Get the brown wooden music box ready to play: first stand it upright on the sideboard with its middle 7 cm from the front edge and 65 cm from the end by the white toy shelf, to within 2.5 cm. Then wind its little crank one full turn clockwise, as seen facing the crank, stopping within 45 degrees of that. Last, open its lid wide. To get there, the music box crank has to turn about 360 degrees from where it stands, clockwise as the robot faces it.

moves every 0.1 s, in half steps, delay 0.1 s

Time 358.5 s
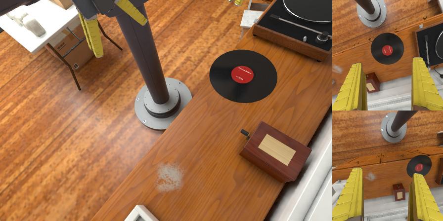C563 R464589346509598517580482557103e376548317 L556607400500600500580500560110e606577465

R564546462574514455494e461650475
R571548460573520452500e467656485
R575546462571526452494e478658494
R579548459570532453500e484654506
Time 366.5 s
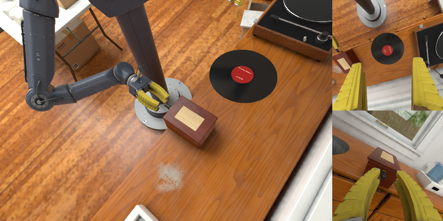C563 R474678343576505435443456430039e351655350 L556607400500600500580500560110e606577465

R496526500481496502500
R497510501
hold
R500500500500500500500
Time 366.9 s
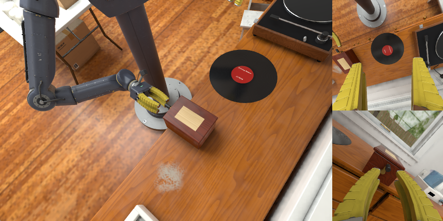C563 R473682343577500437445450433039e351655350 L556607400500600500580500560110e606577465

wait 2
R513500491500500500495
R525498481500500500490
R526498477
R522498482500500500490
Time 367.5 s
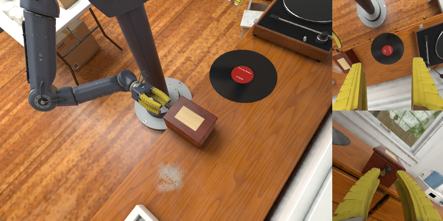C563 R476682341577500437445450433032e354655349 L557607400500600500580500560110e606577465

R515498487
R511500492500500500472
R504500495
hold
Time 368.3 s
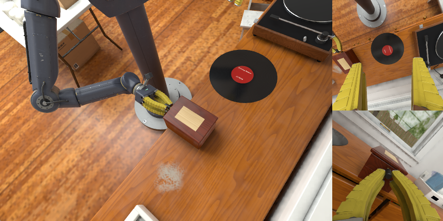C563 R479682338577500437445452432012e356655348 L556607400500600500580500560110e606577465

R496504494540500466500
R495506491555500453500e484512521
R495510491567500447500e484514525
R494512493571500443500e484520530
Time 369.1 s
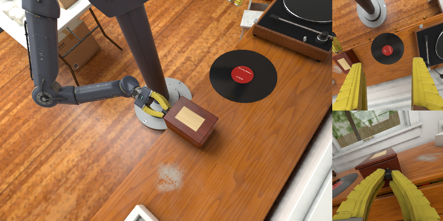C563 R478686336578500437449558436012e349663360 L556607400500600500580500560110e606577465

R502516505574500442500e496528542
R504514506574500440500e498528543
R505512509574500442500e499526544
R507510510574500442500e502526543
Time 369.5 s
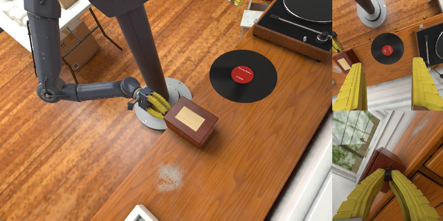C563 R478688336578500437484597480011e349668369 L556607400500600500580500560110e606577465

R508508511572500441500e504526544
R508506511572500441500e505526546
R509504513574500440500e507526547
R510500511574500440500e507524547
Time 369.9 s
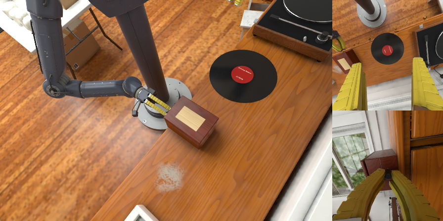C563 R480690339578500437526591532011e350674379 L556607400500600500580500560110e606577465

R510496511572500441500e508524548
R508494511572500441500e508522548
R508490511572500441500e508520550
R507488510572500441500e509520553
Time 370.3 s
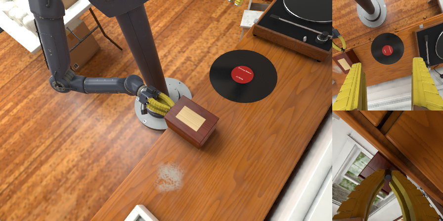C563 R482690341578500437557543570011e351679389 L556607400500600500580500560110e606577465

R507488510573500439500e510520555
R505488509573500439500e511518556
R504486506572500441500
R501484503572500441500
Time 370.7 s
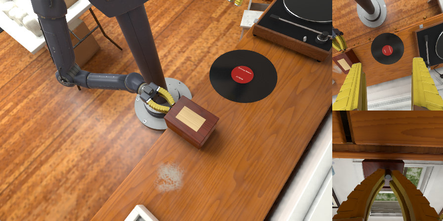C563 R483688343577500437561475575011e354683401 L556607400500600500580500560110e606577465

R499484502572500441500
R498484499572500441500e518514557
R498484499572500441500e520512551
R497484496572500441500e521510550
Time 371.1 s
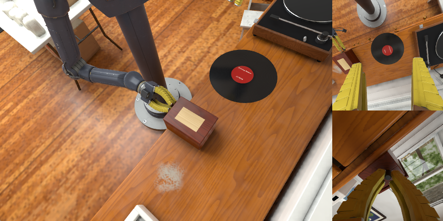C563 R483684343578500437537419545010e357686413 L556607400500600500580500560110e606577465

R496488494572502441500e520508547
R493490492572502441500e520508542
R491492491572500441500e524506544
R490494489572500441500e525506545
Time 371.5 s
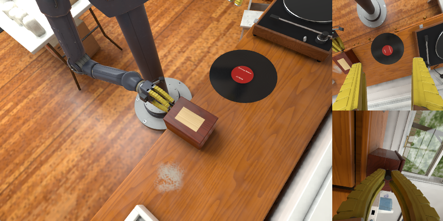C563 R482682341578500437496400495010e362687422 L556607400500600500580500560110e606577465

R490496489571502443500e525506540
R490500489568502444500e523504535
R492502489560500451500e519502526
R493504492550500459500e518502524
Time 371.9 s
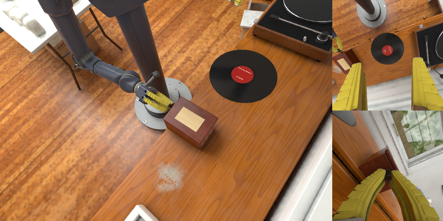C563 R480681339578499437457426448010e366688428 L556607400500600500580500560110e606577465

R494506495537502473500e515502520
R496506498524502482500e509500513
R498506499511500492500e504500506
hold
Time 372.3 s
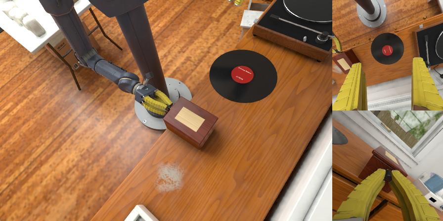C563 R479681338577499437445450433009e368688431 L556607400500600500580500560110e606577465

hold
hold
R499506502499500502530
hold
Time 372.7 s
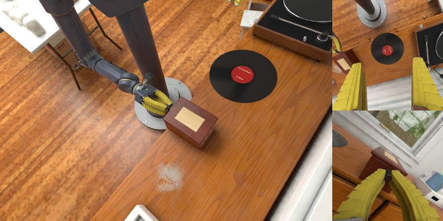C563 R479681338577499437444451433009e368688431 L556607400500600500580500560110e606577465

hold
hold
hold
hold
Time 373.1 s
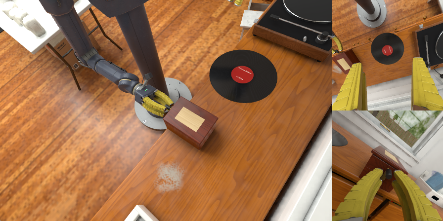C563 R479681338577500437445451433039e368688431 L556607400500600500580500560110e606577465

R502500501499500502500
hold
R491498509499500502512
R472498527496500503500
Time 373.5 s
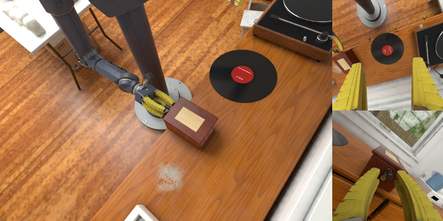C563 R479681339577500437445450433041e367688432 L556607400500600500580500560110e606577465

R476490546482500514519
R508474559461498532500
R537462562444498544519
R550460559438498548500
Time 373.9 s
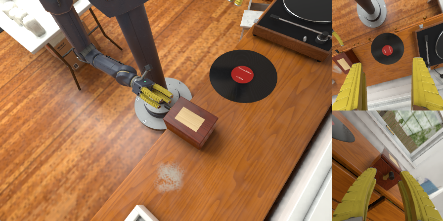C563 R479677350578500437458425448066e366687440 L557607400500600500580500560110e606577465

R558464542444498544500e532506497
R570468515454496536500e544514467
R572478487468498525500e557516449
R567488465485498513500e560514442
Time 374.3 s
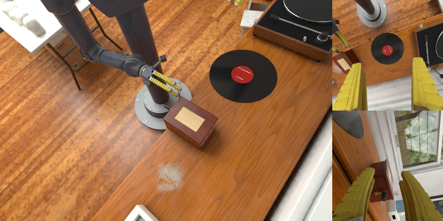C563 R493670354579500438482404478066e376689437 L556607400500600500580500560110e606577465

R551492457496498503505e547510442
R531488462e528506449
R513482473e513502462
R500476485e503502475
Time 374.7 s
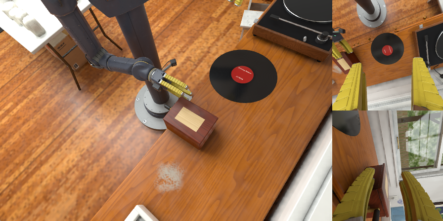C563 R501667346579500439484404479068e383691427 L556607400500600500580500560110e606577465

R493472490e499500479
R493468492500500500496e497500479
R492458489e499500473
R489448486e501500465
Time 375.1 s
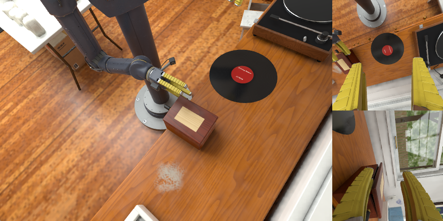C563 R499660344579500439484404479071e383691422 L556607400500600500580500560110e606577465

R482442478e497498454
R475438468e493496444
R470440460e488494435
R466444455e486492431
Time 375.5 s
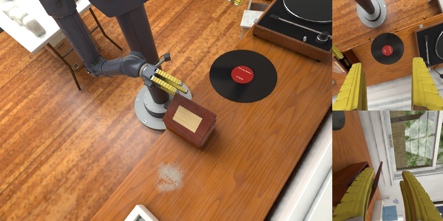C563 R494648338579500439484404479068e381690411 L556607400500600500580500560110e606577465

R461452451e478488430
R459460446e469484430
R457470445e462482436
R459480446e458480443
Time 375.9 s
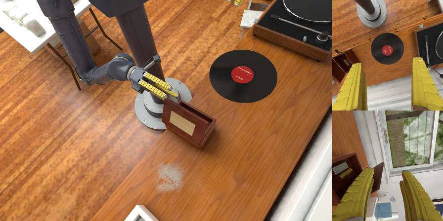C563 R486639327579500439484404479068e375687396 L556607400500600500580500560110e606577465

R463490452e458480454
R468498459
R470500479
R472498509
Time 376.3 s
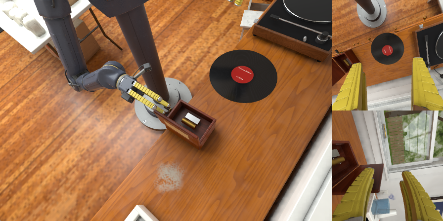C563 R479638319579500439484404479068e366683389 L556607400500600500580500560110e606577465

R468496536500502500508
R458498551
R452496555500500500530e449498547
R449496553e442492544
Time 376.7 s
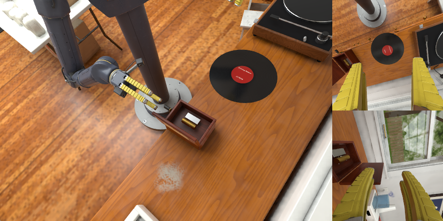C563 R470637329579500439484404479075e358683397 L556607400500600500580500560110e606577465

R456496543500500500535
R464500534
R477502520498500499500
hold
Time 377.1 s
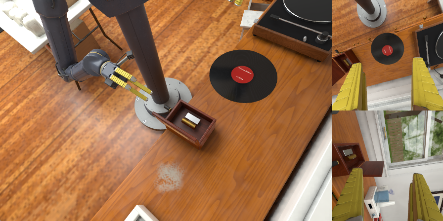C563 R462637336579500439484404479110e350682405 L556607400500600500580500560110e606577465

hold
hold
R500500500
hold
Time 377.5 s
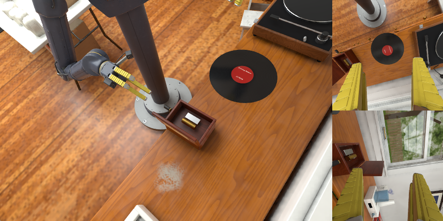C563 R462637336579499439484403480110e350682406 L556607400500600500580500560110e606577465

hold
hold
hold
hold
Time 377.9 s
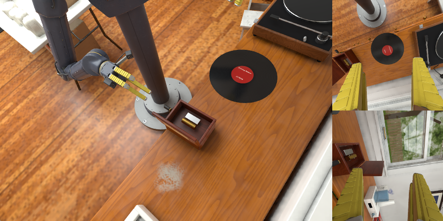C563 R462637336579499439484403480110e350682406 L556607400500600500580500560110e606577465

hold
hold
hold
hold
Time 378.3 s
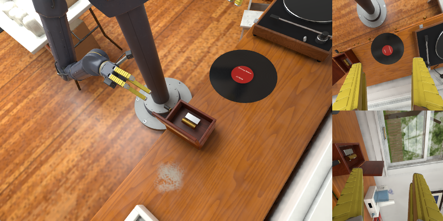C563 R462637336579499439484403480110e350682406 L556607400500600500580500560110e606577465

hold
hold
hold
hold
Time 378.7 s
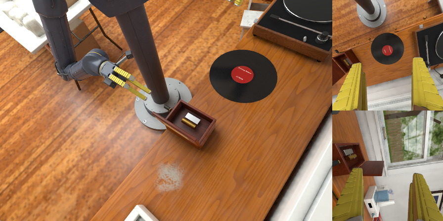C563 R462637336579499439484403480110e350682406 L556607400500600500580500560110e606577465

hold
hold
hold
hold
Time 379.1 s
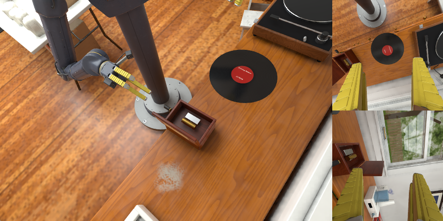C563 R462637336579499439484403480110e350682406 L556607400500600500580500560110e606577465

hold
hold
hold
hold
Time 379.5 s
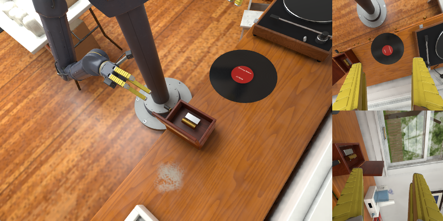C563 R462637336579499439484403480110e350682406 L556607400500600500580500560110e606577465

hold
hold
hold
hold
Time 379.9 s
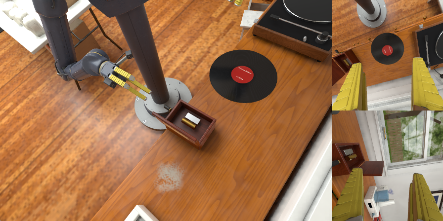C563 R462637336579499439484403480110e350682406 L556607400500600500580500560110e606577465

hold
hold
hold
hold
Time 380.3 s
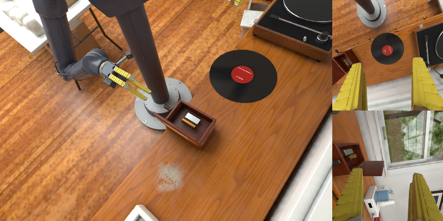C563 R462637336579499439484403480110e350682406 L556607400500600500580500560110e606577465

done
